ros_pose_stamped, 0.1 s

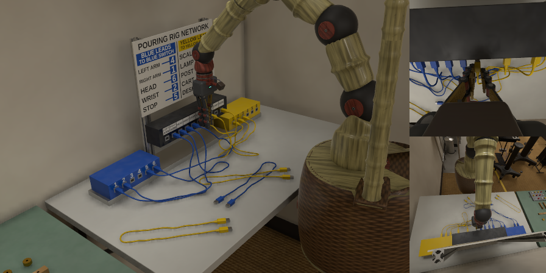R 625 -196 152, 0 0 -100, -27 -96 0, 14. Base. Camera -66 1212 864, 40 -80 -44, -90 -42 -6
pose: {position: {x: 0.6253, y: -0.1961, z: 0.1521}, orientation: {x: 0.991, y: -0.137, z: 0.000, w: 0.000}}
gripper: {position: 0.0136}
base: {forward: 0.0000, left: 0.0000, turn_left: 0.000}

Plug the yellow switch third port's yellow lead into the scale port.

pose: {position: {x: 0.6264, y: -0.1967, z: 0.1524}, orientation: {x: 0.991, y: -0.133, z: 0.000, w: 0.000}}
gripper: {position: 0.0077}
